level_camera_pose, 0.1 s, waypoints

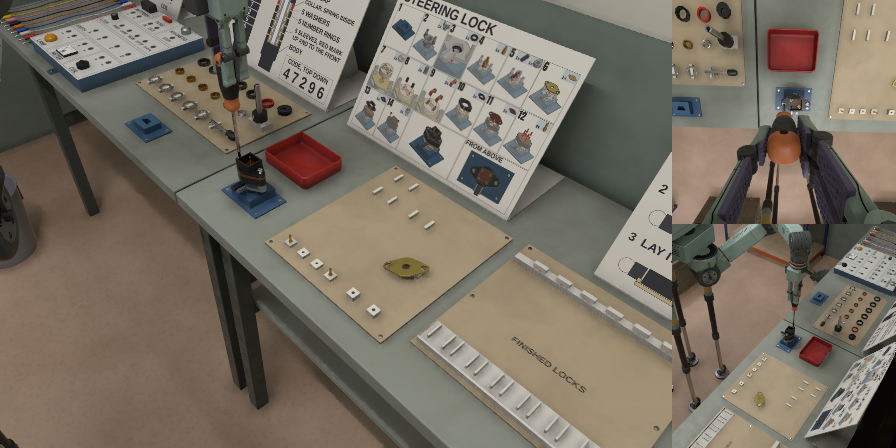R -174 433 838, 0 100 1, 69 0 -73, 31. Base. Camera 682, 0 68 73, 100 0 0
R457608459500600501569500427031 B500500500

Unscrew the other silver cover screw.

R457608460500600500599500514022
